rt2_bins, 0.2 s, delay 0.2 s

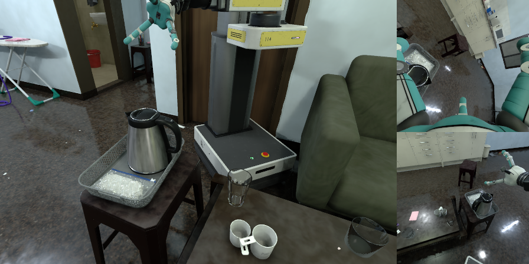R 314 -629 561, 63 -69 -34, -52 -71 47, 142, tips 0 -100 134, 87 50 135, -87 50 135. Camera 979 -726 625, -78 33 -53, 37 93 2

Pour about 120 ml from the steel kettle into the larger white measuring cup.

0 128 128 117 128 128 128 0 128 128 128 128 128 128 128 128 128
